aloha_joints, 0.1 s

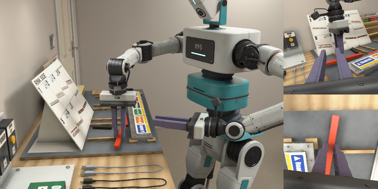R joints 88 -15 -89 36 -92 89 -9, 553 74 43, 0 0 -100, 86 -51 0, 16. L joints -1 83 -35 120 -133 -28 15, 465 213 130, 70 -72 0, -72 -70 0, 24. Torso joints 397. Base. Camera 972 1128 531, -42 -86 -28, -90 44 -1
[-0.009, 1.444, -0.619, 2.087, -2.319, -0.481, 0.260, 0.19, 1.528, -0.254, -1.559, 0.621, -1.613, 1.546, -0.160, 0.13, 0.397, 0.000, 0.000, 0.000]

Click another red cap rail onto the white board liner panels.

[-0.010, 1.445, -0.618, 2.088, -2.318, -0.481, 0.258, 0.19, 1.541, -0.252, -1.552, 0.626, -1.608, 1.558, -0.157, 0.00, 0.397, 0.000, 0.000, 0.000]
